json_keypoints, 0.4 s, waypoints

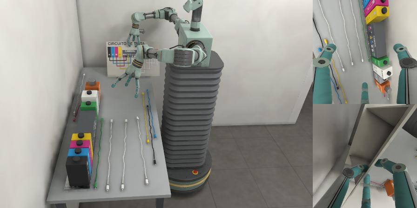R 423 -537 245, 14 10 -99, 5 99 11, 28, tips 0 3 144, 26 19 146, -24 20 148. L 484 367 342, 42 18 -89, 82 34 46, 142, tips 0 82 147, 71 -41 147, -71 -41 147. Base. Camera 468 1762 1181, -10 -82 -56, -99 9 4
{"right": {"points": [406.1, -548.5, 362.8, 421.6, -560.3, 242.0, 424.0, -512.7, 247.2], "thumb": [0.0, 2.7, 143.8], "index": [25.5, 18.5, 145.6], "middle": [-24.4, 20.3, 147.7]}, "left": {"points": [433.1, 345.3, 448.7, 550.3, 394.5, 379.4, 417.6, 338.8, 304.9], "thumb": [0.0, 82.0, 146.6], "index": [71.0, -41.0, 146.6], "middle": [-71.1, -41.0, 146.6]}, "base": [0.0, 0.0, 0.000]}

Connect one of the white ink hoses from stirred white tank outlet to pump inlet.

{"right": {"points": [405.4, -550.7, 355.9, 419.5, -562.8, 235.3, 421.7, -518.5, 239.3], "thumb": [0.0, 22.5, 127.2], "index": [21.2, -0.6, 141.7], "middle": [-17.7, -0.7, 143.1]}, "left": {"points": [432.5, 345.9, 448.3, 550.3, 394.7, 379.6, 417.9, 339.1, 304.4], "index": [71.1, -41.1, 146.5]}, "base": [-0.2, -0.3, 0.000]}
